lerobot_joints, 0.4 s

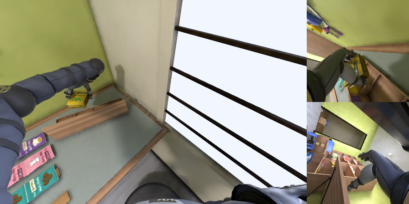R joints -1 14 -87 86 128 -44 155, -10 203 -26, 7 100 -1, -94 7 33, 96, tips 15 -12 123, 21 106 124, 4 106 125, -13 107 122, -28 104 102. L joints 87 26 -100 59 56 -112 112, 626 344 150, -19 20 -96, -6 -98 -19, 80, tips 16 2 124, 21 -93 125, 4 -93 126, -12 -94 121, -27 -89 109. Torso joints 734. Base. Head -7 48. Camera 129 -9 604, 66 -8 -74, -12 -99 0
{"right_j1.pos": -0.8, "right_j2.pos": 14.3, "right_j3.pos": -87.3, "right_j4.pos": 86.4, "right_j5.pos": 128.4, "right_j6.pos": -44.2, "right_j7.pos": 155.0, "right_grip.pos": 100, "right_thumb_x.pos": 15.0, "right_thumb_y.pos": -12.0, "right_thumb_z.pos": 123.1, "right_index_x.pos": 21.1, "right_index_y.pos": 105.7, "right_index_z.pos": 124.2, "right_middle_x.pos": 4.0, "right_middle_y.pos": 106.2, "right_middle_z.pos": 125.3, "right_ring_x.pos": -12.5, "right_ring_y.pos": 106.7, "right_ring_z.pos": 121.6, "right_little_x.pos": -28.2, "right_little_y.pos": 104.4, "right_little_z.pos": 102.2, "left_j1.pos": 87.2, "left_j2.pos": 25.7, "left_j3.pos": -99.6, "left_j4.pos": 58.5, "left_j5.pos": 55.9, "left_j6.pos": -112.2, "left_j7.pos": 112.2, "left_grip.pos": 83, "left_thumb_x.pos": 15.6, "left_thumb_y.pos": 1.9, "left_thumb_z.pos": 124.2, "left_index_x.pos": 21.0, "left_index_y.pos": -92.9, "left_index_z.pos": 125.3, "left_middle_x.pos": 4.1, "left_middle_y.pos": -93.0, "left_middle_z.pos": 125.5, "left_ring_x.pos": -12.4, "left_ring_y.pos": -94.0, "left_ring_z.pos": 121.5, "left_little_x.pos": -27.2, "left_little_y.pos": -89.5, "left_little_z.pos": 109.1, "t1.pos": 734.2, "forward.pos": 0.0, "left.pos": 0.0, "turn_left.pos": 0.0, "pan.pos": -6.8, "tilt.pos": 48.0}

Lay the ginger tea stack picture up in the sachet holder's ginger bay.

{"right_j1.pos": -0.7, "right_j2.pos": 14.4, "right_j3.pos": -87.4, "right_j4.pos": 86.8, "right_j5.pos": 128.3, "right_j6.pos": -44.0, "right_j7.pos": 155.2, "right_grip.pos": 100, "right_thumb_x.pos": 14.9, "right_thumb_y.pos": -11.9, "right_thumb_z.pos": 123.1, "right_index_x.pos": 21.1, "right_index_y.pos": 105.6, "right_index_z.pos": 124.3, "right_middle_x.pos": 3.9, "right_middle_y.pos": 106.2, "right_middle_z.pos": 125.3, "right_ring_x.pos": -12.6, "right_ring_y.pos": 106.7, "right_ring_z.pos": 121.6, "right_little_x.pos": -28.2, "right_little_y.pos": 104.3, "right_little_z.pos": 102.2, "left_j1.pos": 87.9, "left_j2.pos": 22.0, "left_j3.pos": -106.1, "left_j4.pos": 46.6, "left_j5.pos": 67.4, "left_j6.pos": -114.0, "left_j7.pos": 119.9, "left_grip.pos": 67, "left_thumb_x.pos": 16.0, "left_thumb_y.pos": -18.0, "left_thumb_z.pos": 125.2, "left_index_x.pos": 20.9, "left_index_y.pos": -84.2, "left_index_z.pos": 126.3, "left_middle_x.pos": 3.9, "left_middle_y.pos": -89.3, "left_middle_z.pos": 125.4, "left_ring_x.pos": -12.3, "left_ring_y.pos": -90.9, "left_ring_z.pos": 121.7, "left_little_x.pos": -27.6, "left_little_y.pos": -90.8, "left_little_z.pos": 108.2, "t1.pos": 732.6, "forward.pos": 0.0, "left.pos": 0.0, "turn_left.pos": 0.0, "pan.pos": -6.8, "tilt.pos": 48.0}
